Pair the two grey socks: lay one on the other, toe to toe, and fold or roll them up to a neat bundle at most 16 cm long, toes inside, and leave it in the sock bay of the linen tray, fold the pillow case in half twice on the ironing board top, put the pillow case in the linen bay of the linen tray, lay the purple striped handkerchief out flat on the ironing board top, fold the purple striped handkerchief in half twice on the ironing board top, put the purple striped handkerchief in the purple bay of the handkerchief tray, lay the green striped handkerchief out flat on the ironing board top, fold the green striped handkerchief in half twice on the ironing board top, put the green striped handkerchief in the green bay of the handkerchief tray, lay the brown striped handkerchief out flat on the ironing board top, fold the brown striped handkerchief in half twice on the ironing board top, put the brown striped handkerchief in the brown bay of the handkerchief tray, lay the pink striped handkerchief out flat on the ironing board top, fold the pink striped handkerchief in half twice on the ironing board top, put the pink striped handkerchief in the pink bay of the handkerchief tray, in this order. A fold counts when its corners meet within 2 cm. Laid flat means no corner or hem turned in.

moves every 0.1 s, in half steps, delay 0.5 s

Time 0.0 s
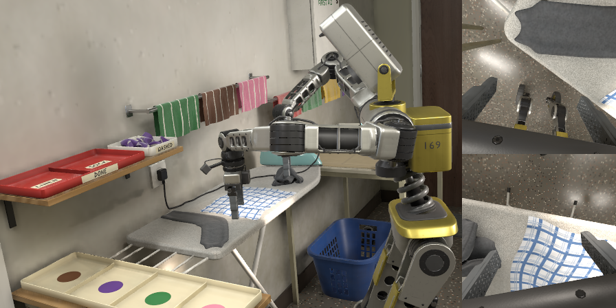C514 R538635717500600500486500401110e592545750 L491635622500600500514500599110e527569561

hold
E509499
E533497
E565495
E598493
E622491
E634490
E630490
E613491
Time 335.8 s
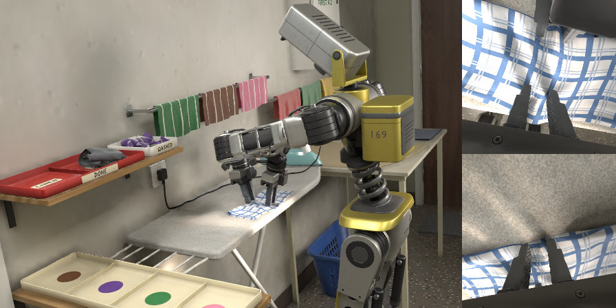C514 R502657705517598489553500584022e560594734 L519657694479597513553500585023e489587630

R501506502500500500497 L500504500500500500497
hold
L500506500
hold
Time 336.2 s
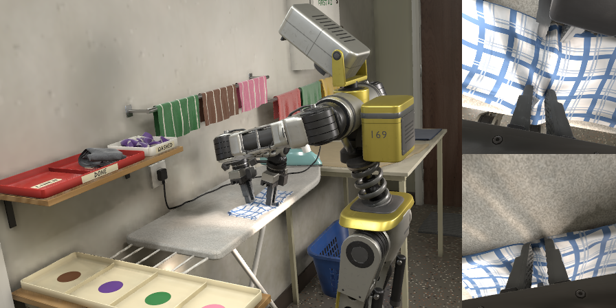C514 R502657705517598489554500584010e560594734 L519657694479597513553500585011e489587629

hold
hold
hold
hold
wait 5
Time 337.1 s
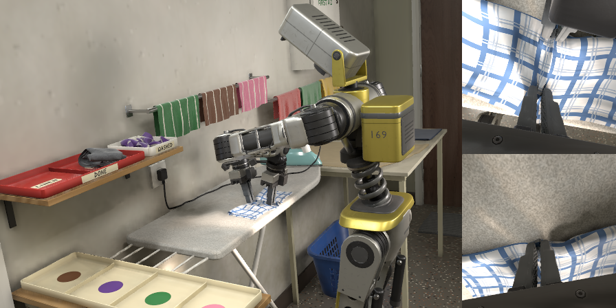C514 R502657705517598488554501584006e560594734 L519657694479597513553500585008e489587629

hold
hold
hold
R501508502
hold
R501506502
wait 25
R501508502
hold
R501506502
hold
hold
hold
hold
hold
hold
hold
hold
hold
hold
hold
hold
R501500502 L498496501
R500490503 L500488500
R500478503 L500476500497502500500
R501468502502500499495 L502470499
R501472502 L503474500
R500482500 L501482502
R500492500
hold
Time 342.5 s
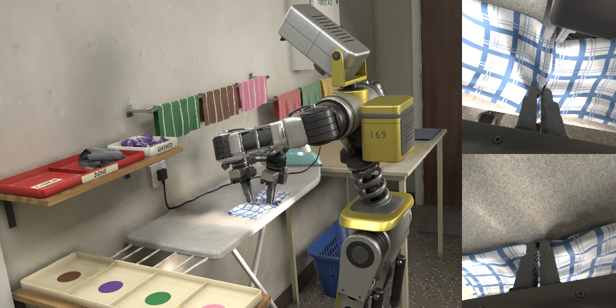C514 R502654705517598489554500584005e560593734 L518654694479597513554500584007e489586629

R500500500
hold
hold
hold
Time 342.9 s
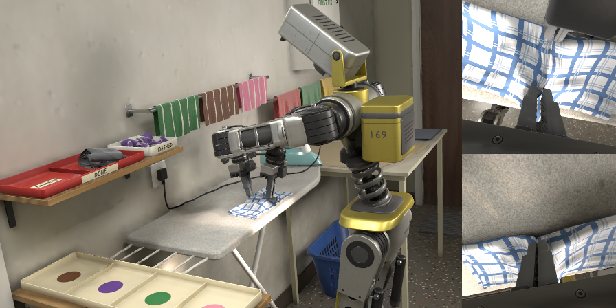C514 R502650705518598489554500584002e560591735 L519650694480597512554501584007e488584630

R499508498500498500500 L502512499
R499518498 L500522497502498499500
R500522500 L499524498
R500520500498500501515 L498522501501500502507
R500514500498500501512 L500516500
R500508500500500500523 L500508500500500500527
R500504500
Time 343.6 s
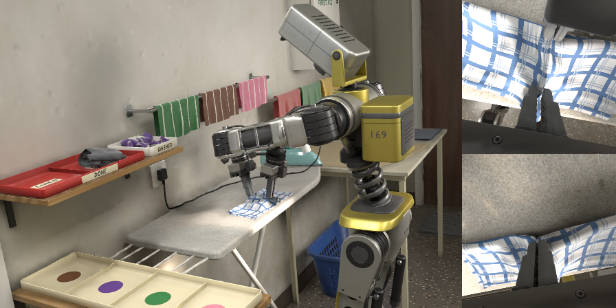C514 R502651705518598489553500585002e560592734 L519651694480597512554501584007e489585629

hold
hold
hold
R500492500 L500494500
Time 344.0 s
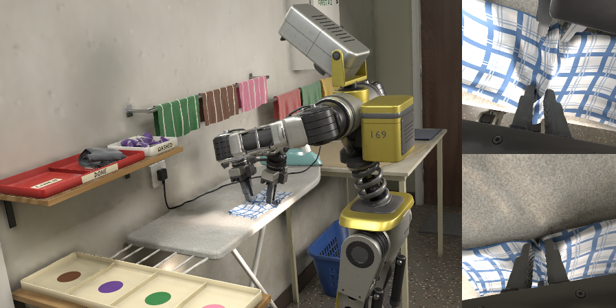C514 R502655705518598489553500585014e560594734 L519655694479597513554500584029e489587629

R500484500 L500486500500500500505
R500474500500500500505 L501474502
R502468499 L501468502500500500497e497478502
R502478499 L502478499
R500492500500500500497
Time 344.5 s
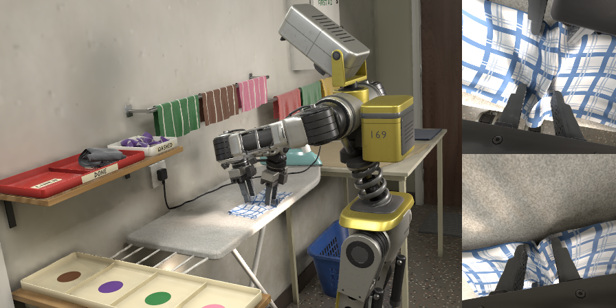C514 R502655705518598489553500585034e560594734 L519655694479597513554500584034e489587629

hold
hold
hold
hold
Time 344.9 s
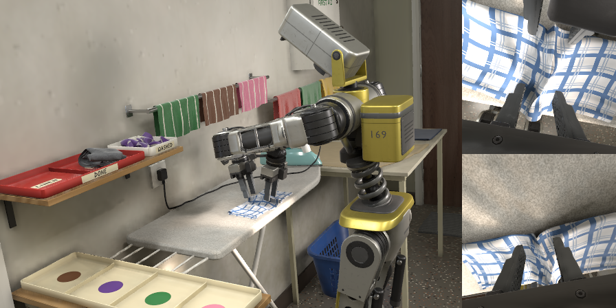C514 R502649705518598489553500585039e560591735 L519650694479597513554500584036e488583630

R506498511503508500500 L492496493497508500503
R512494521504516502503 L486492486496516501500
R518492532506522501500 L479488481496522501495
R520492538507528499494 L476488476493528501493
R521490539508532501500 L473488476493530501500
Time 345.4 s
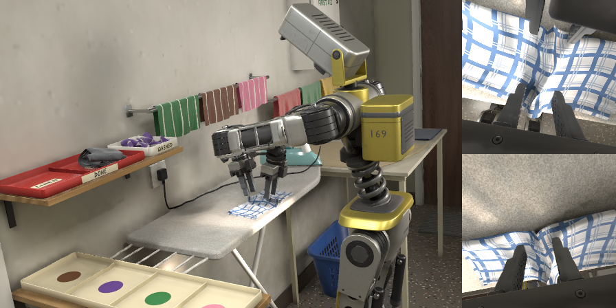C514 R502649705518598489553500585036e560591735 L519650694479597513554500584036e488584630

R521492537507532502495 L474490477493530501500
R518496532506530501500 L477494480493530501500
R512500528506530501500 L476498483492530499500
R511502524506530501500 L473500483493530498500
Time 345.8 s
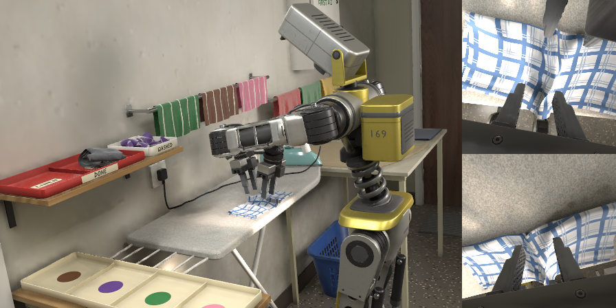C514 R505648710516598490564497577039e565590740 L515648691481597513564503576032e485581625

R513502523506530501500 L472500484493530498497
R512502521504530502500e520496515 L473500486493530498507
R509504521504532502496 L473500488493530498500e492486481
R509504521506532501500 L474502490493532498500
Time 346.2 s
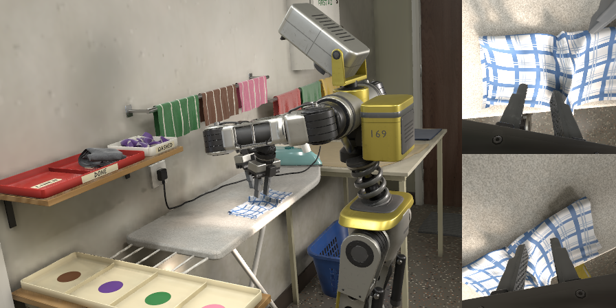C514 R509646718512599492581495559032e572590745 L510646686483598512581507559032e482578618

R509504518504530502500 L476504489494532499500
R508504517503530500500 L476506489495530497500
R508502517504530499500 L477504493495530497497
R508504517506532501500 L478502495493530498500
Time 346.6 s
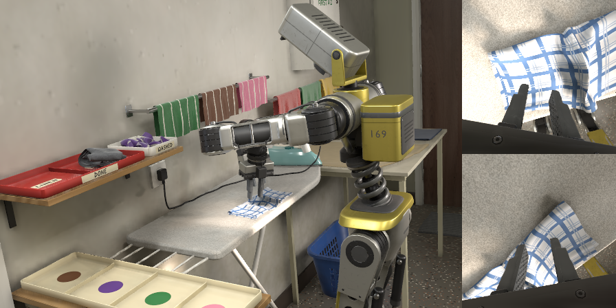C514 R512647723509599493592494538032e576589748 L504646682488599510592508538029e480576613

R508504517504532502497 L476502496494532499500
R507504515504530502507 L476502496494532499500
R508504514506530501500 L478504497493530498497
R509504511504532502500 L476504499493530498500
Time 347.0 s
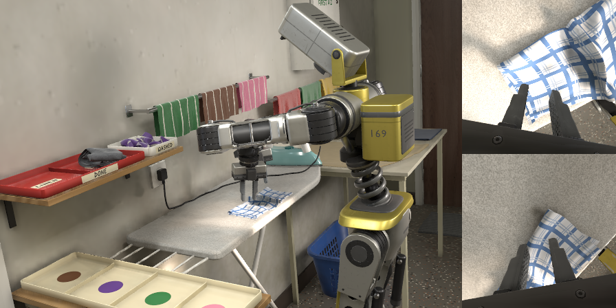C514 R514647727507600494599493515028e579590749 L498647680492599508599507515027e479575610

R507506512504532502497 L477504500495532497500
R506506513504530502507 L480508503496532498500
R504508512504530505500 L478510505498532497497
R503510510504532505500 L479514506498532497500
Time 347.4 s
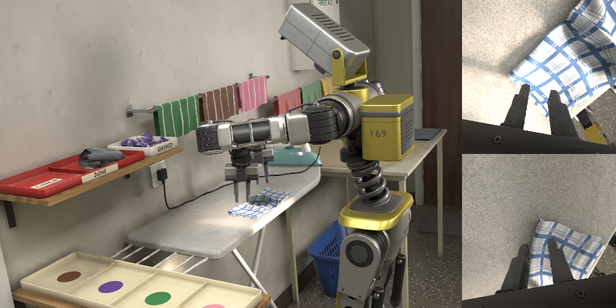C514 R515648730505600497599495490025e583590750 L493647679495600505599506490023e478575609

R503510508502530503500 L479514506498530497500
R504508505501522502500 L482512507498522497500
R502506503501516502500 L488508504499516498500e502498509
R501504502501508502503 L494504502
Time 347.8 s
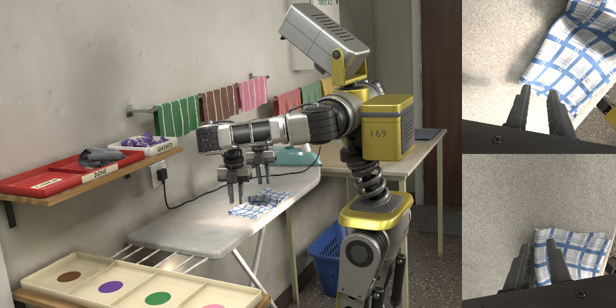C514 R517650733503600499594497466022e586592751 L488649680498600502594503466020e479576610

hold
R500500500500500500495
hold
hold
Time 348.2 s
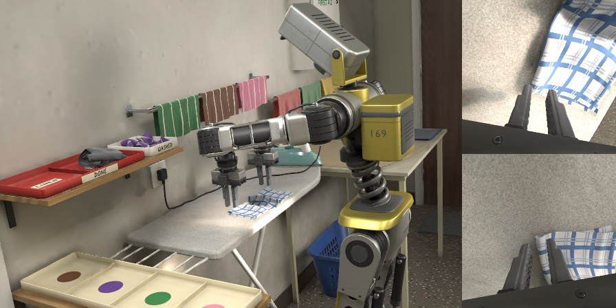C514 R518652735500600500586500448022e588593751 L484651681501600500586499448020e479577612

hold
hold
R499502498500500500506 L501502502500500500505
R499506496 L501506504
